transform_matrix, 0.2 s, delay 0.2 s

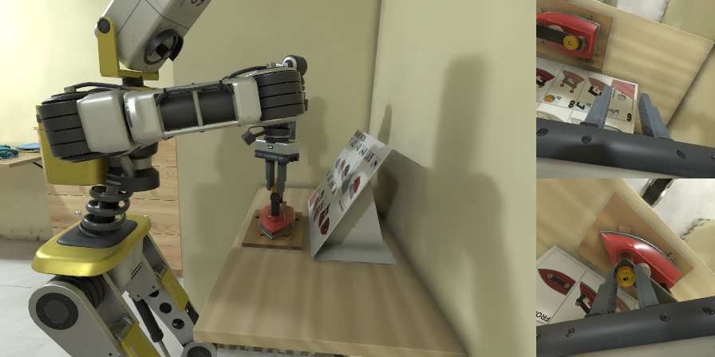R 347 112 135, 0 0 -100, -75 66 0, 25. L 396 334 245, 0 0 -100, 3 100 0, 38. Base. Camera 340 -710 363, -2 97 -24, 100 2 2
right matrix: -0.662 -0.749 0.001 0.347 -0.749 0.662 0.001 0.112 -0.001 0.000 -1.000 0.135; gripper: 0.025
left matrix: -1.000 0.030 -0.002 0.396 0.030 1.000 0.001 0.334 0.002 0.001 -1.000 0.245; gripper: 0.038
base: 0.000 0.000 0.000

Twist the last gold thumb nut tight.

right matrix: -0.988 -0.156 0.001 0.348 -0.156 0.988 0.000 0.112 -0.001 -0.001 -1.000 0.135; gripper: 0.019
